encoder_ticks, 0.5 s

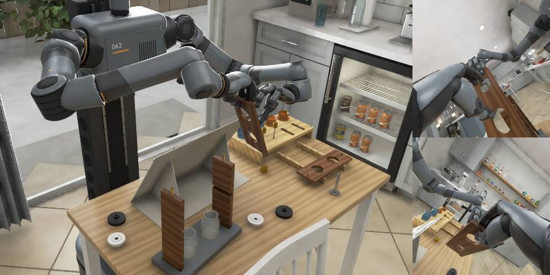R joints 71 49 -50 99 125 -50 -40, 538 84 435, -6 49 -87, -4 87 49, 4, tips 17 35 123, 24 56 124, 6 55 125, -13 54 120. L joints 16 45 3 97 137 -73 -68, 534 171 372, 11 -86 -50, -6 50 -87, 71, tips 17 -3 124, 27 -90 125, 6 -90 125, -13 -40 67. Torso joints 686. Base. Camera 1259 -703 937, -64 58 -51, 66 75 3
2857,2600,1476,3173,3474,1475,1595,4,17,35,123,24,56,124,6,55,125,-13,54,120,2234,2558,2079,3157,3610,1221,1269,71,17,-3,124,27,-90,125,6,-90,125,-13,-40,67,686,0,0,2048

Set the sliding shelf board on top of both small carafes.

2903,2708,1392,3270,3416,1614,1857,0,21,64,110,23,39,117,6,45,120,-13,51,119,2210,2568,2097,3206,3597,1273,1295,71,17,-3,124,28,-90,125,6,-91,125,-13,-40,67,685,0,0,2048
